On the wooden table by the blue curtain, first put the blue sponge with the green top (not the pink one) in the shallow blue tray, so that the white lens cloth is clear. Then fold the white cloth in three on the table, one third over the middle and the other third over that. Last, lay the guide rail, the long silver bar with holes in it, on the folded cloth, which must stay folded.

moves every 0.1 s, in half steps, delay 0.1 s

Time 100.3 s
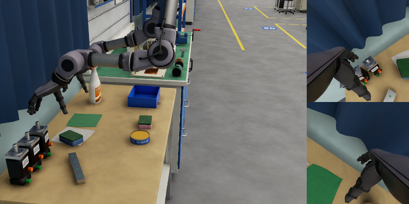C523 R404658658500600500401500514096t515488623i526605624m505606625r484606622l460602603e503581672 L405635542500600500599500486096t515512623i526395624m505394625r484394622l460398603e510580541

hold
R502498502498502496500 L500500498500494500500t500497501i500503501m500504500r500504500l501503501
R503494508499506488500 L498500496500482500500t500493501i499507501m500507500r501507500l501505503
R502488514498512480500 L498502496500474500500t500490501i499510501m500505500l501507503
R504480517497516474500 L498502496500470500500t500496500i500505500m500505500r500505500
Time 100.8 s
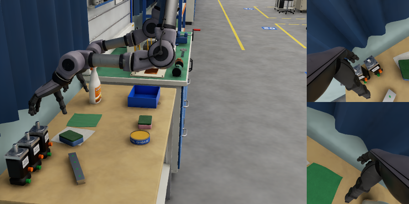C523 R405658659506600499402506516096t515488623i526605624m505606625r484606622l460602603e502580672 L405635541500600500600500495092t515507624i525401626m505399625r484399622l461402605e510581542

R508472519497518470500 L499502494500468500500t500497500i500503500m500505500r500505500l500499500
R510466519497518468500 L499500492500470500500t500493501i500502500m500503500l500500501
R510456521499520470500 L499500494500470500500t500498500i500501500r500501500
R510444523499520470500 L499502494498468500500t500497500m500501500r500501500
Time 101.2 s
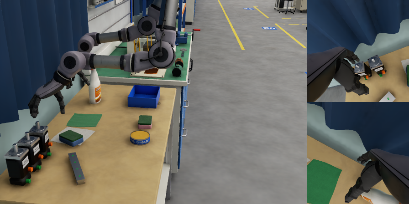C523 R408650663529596494409529531096t515488623i526605624m505606625r484606622l460602603e495577674 L405636540500600501598500520080t515499625i525406626m505404625r485404622l462406607e510583547

R511430525501520472500 L499504494498468500500t500503500
R511416527501520474500 L499502494500470500500t500502500
R513406528500520478500 L499500492500470500500
R515402528500518484500 L499502494498468500500
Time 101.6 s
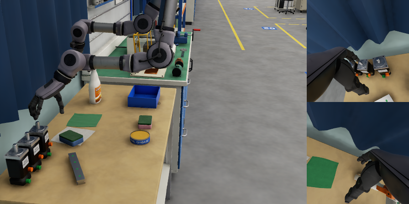C523 R411636668543590489420543542096t515488623i526605624m505606625r484606622l460602603e492575675 L405636538500600501592500539082t515501625i525405626m505404625r485405622l462407608e509584551

R519402530501518490500 L498502496498468500500
R523404533500518496500 L499502494500468500500
R530408537502518502500 L499502494500470500500
R537414546503518508500 L499502494498470500500
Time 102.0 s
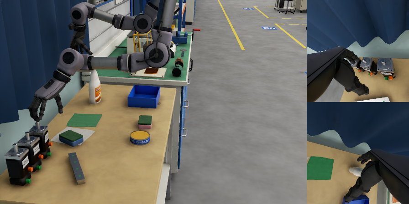C523 R415615674545588483428546552096t515488623i526605624m505606625r484606622l460602603e491576678 L405636537500600500580500559082t515502625i525405626m505404625r485405622l462407608e507584555

R544426555506520515500 L499502494498468500500
R546440561510522519500 L499502494500468500500
R546456563514522522500 L499500492500470500500
R542466561516520522500 L499502492500470500500
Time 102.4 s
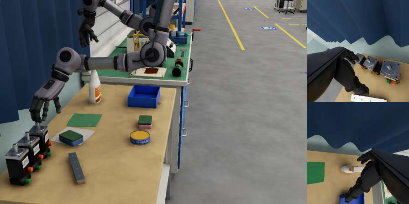C523 R424600687528594483433532567096t515488623i526605624m505606625r484606622l460602603e502581685 L404637535500600500563500578082t515502625i525405626m505404625r485405622l462407608e502584559

R544474563516520524500 L499502494500468500500
R543478565518520524500 L499502494498468498500
R547484571518520520500 L499500494498468498500
R546488575518522516500 L497500494500470500500
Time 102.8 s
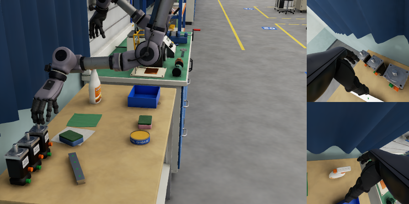C523 R432596699512599491439514578096t515488623i526605624m505606625r484606622l460602603e511584692 L404637534500600500546500589082t515502625i525405626m505404625r485405622l462407608e498584562

R547496584521524512500 L496500496500474500500
R545502587521526508500 L500502496500480500500
R540506581518524504500 L500500498498486500500
R529504564514520501500
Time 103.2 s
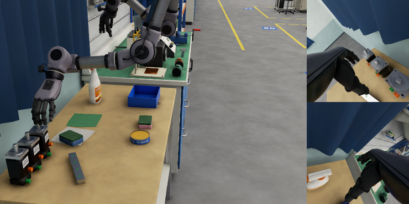C523 R441595717503600504453498588096t515488623i526605624m505606625r484606622l460602603e523584707 L404637533500600500529500596082t515502625i525405626m505404625r485405622l462407608e493583563

R518502536508512501500 L500500500
R506502515
hold
hold
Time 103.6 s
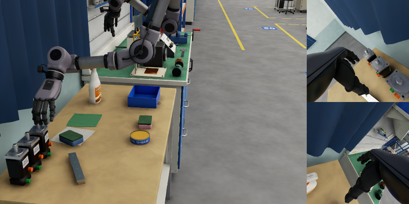C523 R444596724502600509459493591096t515488623i526605624m505606625r484606622l460602603e527581715 L404637533500600500528500596082t515502625i525405626m505404625r485405622l462407608e493582564

hold
B497499495
B489496482
B477493465
B467491449
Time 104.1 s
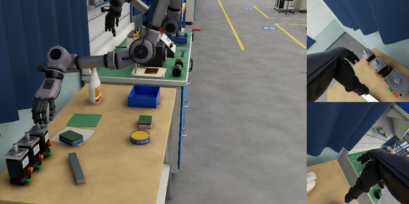C523 R450596727503600509462493592096t515488623i526605624m505606625r484606622l460602603e536581716 L403637538500600500531500595082t515502625i525405626m505404625r485405622l462407608e494582567

R504500500 B460489437
B456488431
B457488432
B460489438
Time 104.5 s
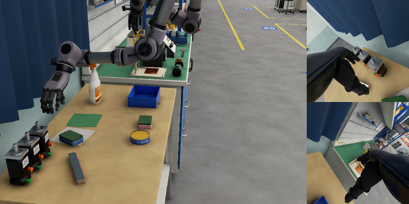C523 R481595741504600508477493597096t515488623i526605624m505606625r484606622l460602603e561581717 L406637561500600499546500589082t515502625i525405626m505404625r485405622l462407608e499582575

B468491450
B478494465
B490497484
hold
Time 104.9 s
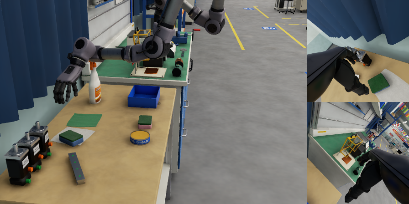C523 R515596750505600507493493600096t515488623i526605624m505606625r484606622l460602603e591581713 L413637584500600499559501581082t515502625i525405626m505404625r485405622l462407608e506582583

hold
hold
hold
hold
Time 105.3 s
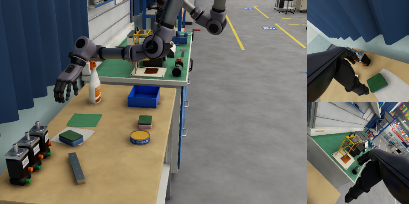C523 R515595750505600507493493599096t515488623i526605624m505606625r484606622l460602603e590581713 L412637584500600500559500581082t515502625i525405626m505404625r485405622l462407608e506582583

hold
R500506500 L500506500
R500516500e500516500 L500516500e500516500
R500532500e500534502 L500532500e500534500
R500544500e500544500 L500544500e500546500
